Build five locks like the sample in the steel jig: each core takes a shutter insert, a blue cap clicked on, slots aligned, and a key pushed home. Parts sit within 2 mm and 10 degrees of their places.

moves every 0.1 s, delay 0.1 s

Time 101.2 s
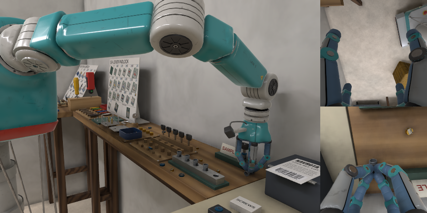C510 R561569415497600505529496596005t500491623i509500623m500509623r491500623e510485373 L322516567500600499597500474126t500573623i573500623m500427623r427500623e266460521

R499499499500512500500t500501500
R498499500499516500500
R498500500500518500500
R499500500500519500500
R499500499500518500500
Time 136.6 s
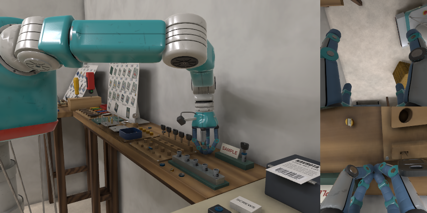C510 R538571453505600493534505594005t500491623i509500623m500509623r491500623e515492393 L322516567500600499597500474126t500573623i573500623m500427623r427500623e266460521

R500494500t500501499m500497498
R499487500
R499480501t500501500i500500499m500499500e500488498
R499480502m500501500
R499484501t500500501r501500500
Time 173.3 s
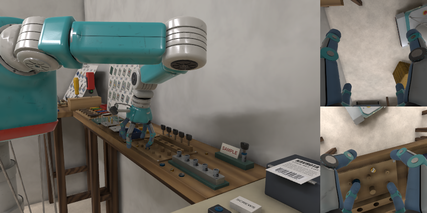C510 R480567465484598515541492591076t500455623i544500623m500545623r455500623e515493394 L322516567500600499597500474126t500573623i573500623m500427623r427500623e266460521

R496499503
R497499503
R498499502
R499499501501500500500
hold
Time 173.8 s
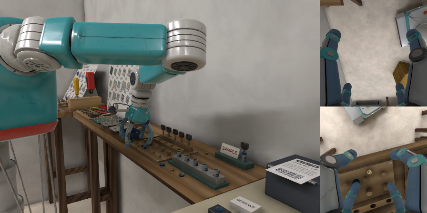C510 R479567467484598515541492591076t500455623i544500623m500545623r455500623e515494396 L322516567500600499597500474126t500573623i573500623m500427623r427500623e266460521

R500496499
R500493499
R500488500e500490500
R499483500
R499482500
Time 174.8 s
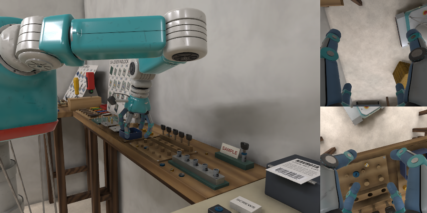C510 R479559467484597516541492591076t500455623i544500623m500545623r455500623e515488395 L322516567500600499597500474126t500573623i573500623m500427623r427500623e266460521

R500495499499500499500
R500491500497500497500
R500486501493501493500
R500482501489501489500
R500484500490501490500
R500488500493501493500
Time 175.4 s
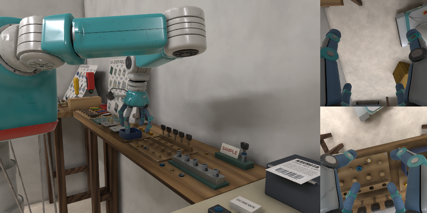C510 R479553467496600505541497591076t500455623i544500623m500545623r455500623e515485403 L322516567500600499597500474126t500573623i573500623m500427623r427500623e266460521

R500493499
R500497499499500499500
R500498500
hold
Ri501500500
Rt500496501i508500501m500504501r493500501
Rt500487502i522500500m500513502r478500500
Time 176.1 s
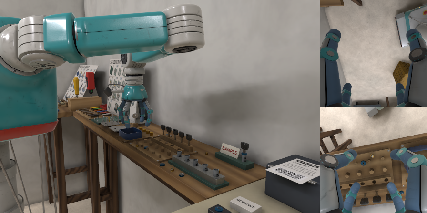C510 R480552467500600500542500591077t500455623i546500623m500546623r454500624e514484405 L322516567500600499597500474126t500573623i573500623m500427623r427500623e266460521

Rt500477501i535500495m500522501r465500495
Rt500478499i539500489m500523499r462500489
Ri530500487m500517498r471500488
Rt500491498i517500491
Ri509500494m500503499r491500494
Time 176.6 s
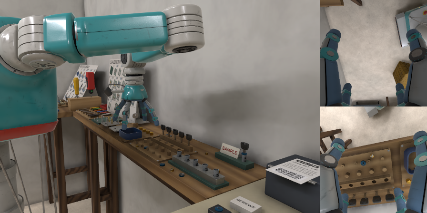C510 R480552467500600500542500591126t500430624i588500615m500571624r412500615e514484405 L322516567500600499597500474126t500573623i573500623m500427623r427500623e266460521

Rt500498500i506500495r494500495
R500499499t500505500m500496500
R500502499500500499500t500513500m500488500r497500497
R499507499499500498500
R499518500497502495500t500510499m500489499
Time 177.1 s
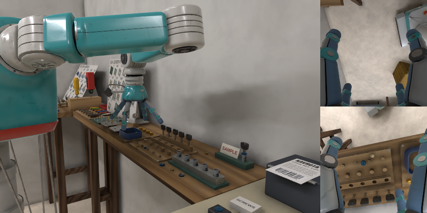C510 R480553467501600500542500591117t500435624i593500611m500565624r405500609e514485406 L322516567500600499597500474126t500573623i573500623m500427623r427500623e266460521

R500527500496503492500t500507500m500490500
R500525500496502492500t500506500m500489500
R499517500497502494500t500505500m500488500
R499508500t500506500m500489500
Rt500507500m500489497
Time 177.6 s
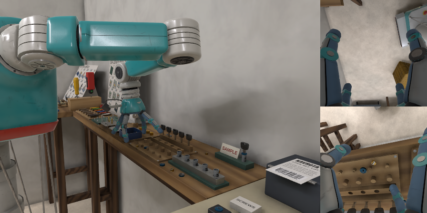C510 R480564467512599493546500589090t500446623i593500612m500549623r404500608e514491414 L322516567500600499597500474126t500573623i573500623m500427623r427500623e266460521

R500499499t500508500m500488493
Rt500508500m500488490
Rt500508498m500488490
Rt500507496m500489493
Rt500509493m500489497
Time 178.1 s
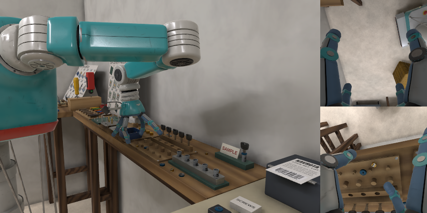C510 R480565467512599493546500589060t500457622i593500612m500531613r404500608e514492414 L322516567500600499597500474126t500573623i573500623m500427623r427500623e266460521

Rt500512490m500489499
Rt500512492m500488500
Rt500509495m500495500
Rt500506498m500495500
Rt500505499m500497500
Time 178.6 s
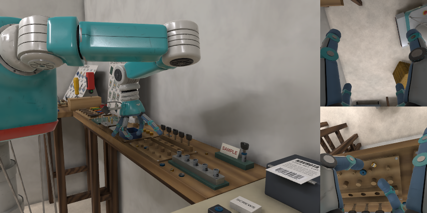C510 R480565467512599494546500589031t500473612i593500612m500518611r404500608e514492414 L322516567500600499597500474126t500573623i573500623m500427623r427500623e266460521

Rt500505500
Rt500507500
hold
Rt500505500
Rt500505500
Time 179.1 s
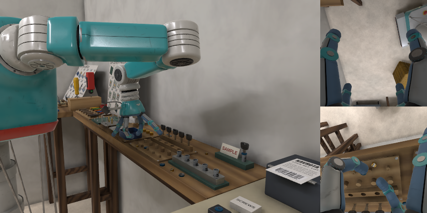C510 R480565467512599494546500589020t500481611i593500612m500515611r404500608e514492414 L322516567500600499597500474126t500573623i573500623m500427623r427500623e266460521

R500500500t500501499i503500497m500496498r501500501
R501506499i504500497m500499499r499500500
R501512499t500501500m500501500
R502516499500499499500m500502501
R502516498i503500497m500501501r501500501
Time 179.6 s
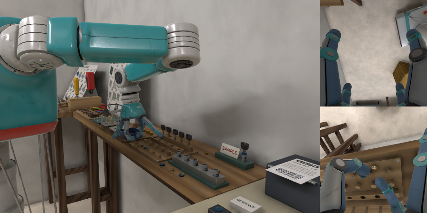C510 R481569467512599494546500589017t500484611i594500611m500514611r403500608e514495414 L322516567500600499597500474126t500573623i573500623m500427623r427500623e266460521

R502511498500500500500
R501504499r499500499
Ri503500497
R499499500
Rt500505500i503500497m500495500
Rr499500499
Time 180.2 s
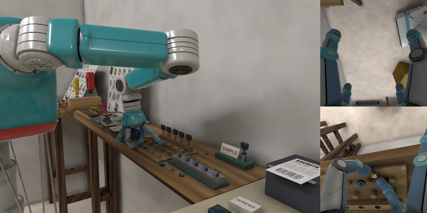C510 R481573466512599493545500589016t500485611i594500611m500515611r405500609e514497414 L322516567500600499597500474126t500573623i573500623m500427623r427500623e266460521

Rt500505500m500495500
Rt500505500m500494500
Rt500505500m500494500
Rt500501499i503500498m500497498r499500499
Rt500501498i501500499m500496496r501500501
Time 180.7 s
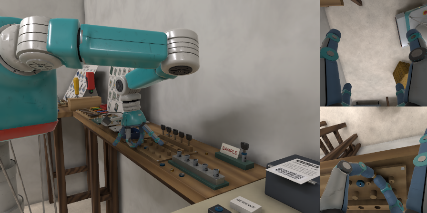C510 R481573466512599493545500589004t500491612i593500611m500509613r405500610e514497414 L322516567500600499597500474126t500573623i573500623m500427623r427500623e266460521

Rt500501497i499500501r502500502
Rt500503498i497500502m500496497r503500502
Ri496500503r503500502
hold
Ri496500503r504500503
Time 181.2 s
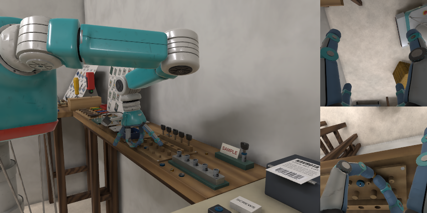C510 R481573466512599493545500589005t500491611i591500613m500509611r409500613e514497414 L322516567500600499597500474126t500573623i573500623m500427623r427500623e266460521

hold
Ri496500503r504500503
hold
R500498500
R500495500
R501490499500502500500
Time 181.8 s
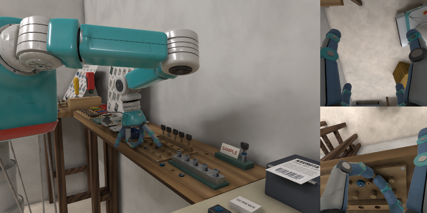C510 R481573466512599493545500589005t500491611i587500616m500509611r413500616e514496414 L322516567500600499597500474126t500573623i573500623m500427623r427500623e266460521

R504483495500506500500e502487493
R509481490501511500500e503483485
R516484483501515500500
R521489478500517501500
R524493475500517501500
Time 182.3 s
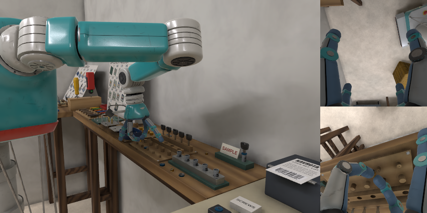C510 R486566461511599492560500580004t500491611i586500616m500509611r413500616e515490404 L322516567500600499597500474126t500573623i573500623m500427623r427500623e266460521

R525495475500517500500
R524495475500518500500
R524494476500518500500
R524494475500517500500
R524494475499517499500
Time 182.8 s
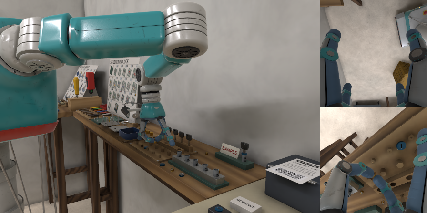C510 R499564448507599490583500556004t500491611i586500616m500509611r413500616e514485387 L322516567500600499597500474126t500573623i573500623m500427623r427500623e266460521

R524495475499517499500
R524495475499517500500
R524495475499517500500
R521496478500515499500
R513499485500509499500
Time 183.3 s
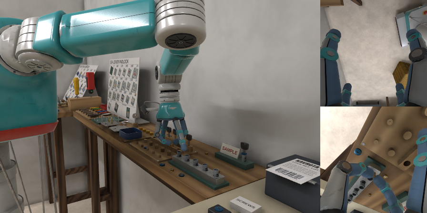C510 R512562435504599487596500528004t500491611i586500616m500509611r413500616e510481375 L322516567500600499597500474126t500573623i573500623m500427623r427500623e266460521

R507500492499504500500
hold
hold
hold
hold
R500500501
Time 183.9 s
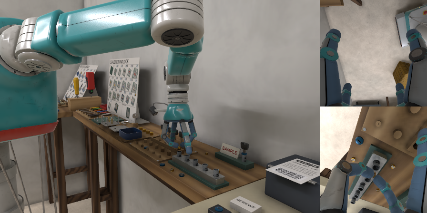C510 R515562432503599486598500522004t500491611i586500616m500509611r413500616e510481374 L322516567500600499597500474126t500573623i573500623m500427623r427500623e266460521

R499502502501500500500
R498503503
R498503503
R500503501
R501502499
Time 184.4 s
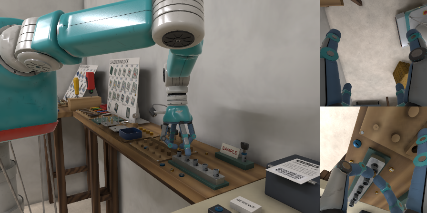C510 R514564433503599487598500522004t500491611i586500616m500509611r413500616e510482375 L322516567500600499597500474126t500573623i573500623m500427623r427500623e266460521

R501501498
hold
R501500499
hold
R500500500
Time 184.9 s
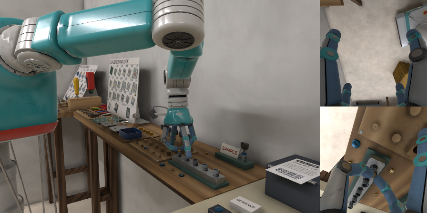C510 R515565433503599487598500522004t500491611i586500616m500509611r413500616e510482375 L322516567500600499597500474126t500573623i573500623m500427623r427500623e266460521

R499500500
hold
R499500499
R500500499
hold
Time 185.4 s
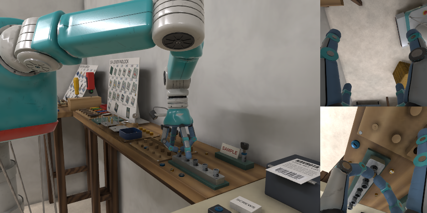C510 R515565433503599487598500522004t500491611i586500616m500509611r413500616e510483375 L322516567500600499597500474126t500573623i573500623m500427623r427500623e266460521

hold
Rt500502499m500498499
Rt500500501m500499500
Rt500498500m500502500
Rt500497500m500503500
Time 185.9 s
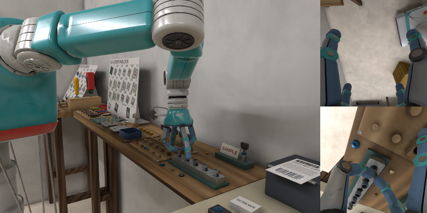C510 R515565433503599487598500522005t500491611i586500616m500509612r413500616e510483375 L322516567500600499597500474126t500573623i573500623m500427623r427500623e266460521

Rt500495500m500505500
Rt500491500i503500498m500509500r497500498
Rt500488501i506500495m500509500r494500496
Ri508500494r493500495
Rt500497500i507500495m500503500r494500495
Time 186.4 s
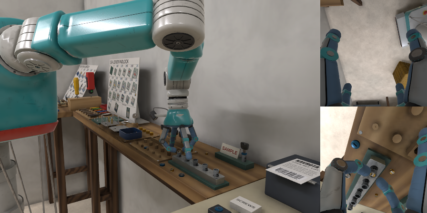C510 R515566433503599487598500522024t500481611i589500614m500518611r409500613e510483375 L322516567500600499597500474126t500573623i573500623m500427623r427500623e266460521

Rt500501500i505500496
R500497500r498500498
R500496500r497500497
R500495500i502500498
hold
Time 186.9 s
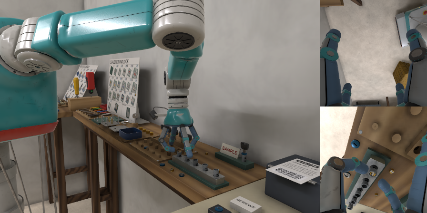C510 R515565433503599487598500522026t500480611i595500610m500520611r406500611e510482375 L322516567500600499597500474126t500573623i573500623m500427623r427500623e266460521

Rr498500498
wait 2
R499495500r498500498
R499492501500498500500
R500491501501489502500r498500498
R501493501502479504500t500504500m500496500r496500496e498492497
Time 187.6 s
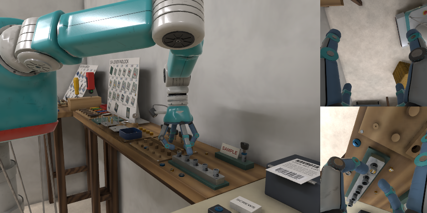C510 R515563433503599487596501528026t500480611i595500610m500520611r408500612e510482374 L322516567500600499597500474126t500573623i573500623m500427623r427500623e266460521

R502495500502471505500t500505500m500495500e498494497
R502498500502466505500t500501500m500499500
R502500500502465505500t500504497i501500499m500494496r497500497
R503499500503465505500t500501500i502500498m500498500r496500496
R503499501503465504500t500503498i501500499m500494497r497500497
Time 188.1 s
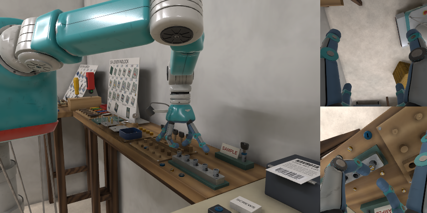C510 R516562434500600493563506578015t500485610i594500610m500514609r408500612e509480372 L322516567500600499597500474126t500573623i573500623m500427623r427500623e266460521

R503499501503465504500t500506497i499500501m500490495r499500499
R502499500503464504500t500499501i502500498m500501501r496500496
R502499500504464503500t500499502i503500497r497500497
R502500501504464503500t500497503i503500497
R502500501504465502500i503500497
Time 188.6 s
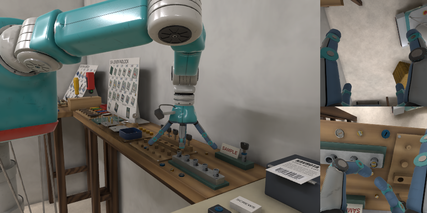C510 R517563434497600498502502600014t500486611i594500611m500513610r409500613e508480371 L322516567500600499597500474126t500573623i573500623m500427623r427500623e266460521

R502500500504465502500i502500498
R504500500504466502500
R509502503504470501500e501499502
R514505506504477500500i502500498
R515505507502487500500
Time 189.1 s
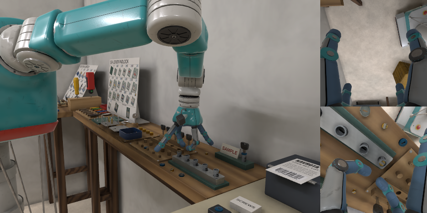C510 R521564436494600504449494586015t500485611i593500611m500514611r409500613e509481371 L322516567500600499597500474126t500573623i573500623m500427623r427500623e266460521

R512505505
R507502502i502500498
hold
R500498500i502500498
Ri505500496
R500499500
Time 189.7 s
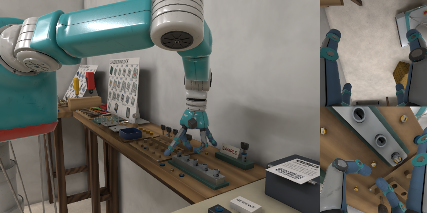C510 R525566438494600504445494583015t500485611i592500613m500514611r409500613e510482373 L322516567500600499597500474126t500573623i573500623m500427623r427500623e266460521

R500504500
R499510499
R498514499
R498516499
R498512500
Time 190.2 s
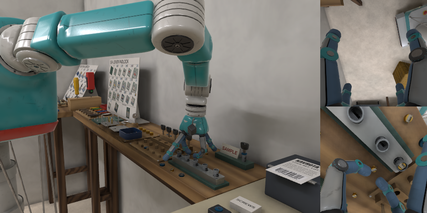C510 R525572438494600504446494584015t500485611i596500609m500514611r409500613e511485375 L322516567500600499597500474126t500573623i573500623m500427623r427500623e266460521

R499506500
hold
Rr496500496
hold
R500499500t500504500m500496500r495500495
Rt500505500r495500496
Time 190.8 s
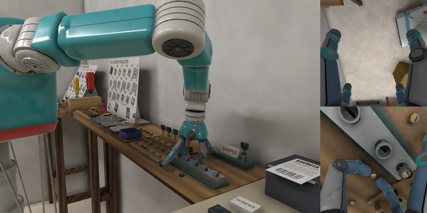C510 R524574438494600504445494584015t500485611i596500609m500514611r408500612e511486375 L322516567500600499597500474126t500573623i573500623m500427623r427500623e266460521

Rt500505500m500495500
Rt500505500m500495500
Rt500505500m500495500
Rt500501499m500498499r499500499
Rt500501498i498500501m500497497r502500501
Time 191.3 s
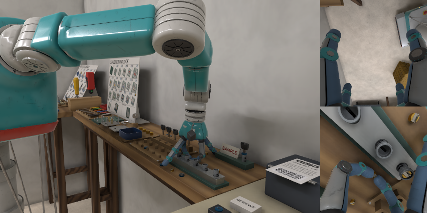C510 R524574438494600504445494584005t500491612i596500609m500510612r404500609e511486375 L322516567500600499597500474126t500573623i573500623m500427623r427500623e266460521

Rt500501497i497500502r503500503
Rt500503498i497500503m500496497r503500503
Ri499500501m500496499
hold
hold
Ri499500500m500496498r501500501
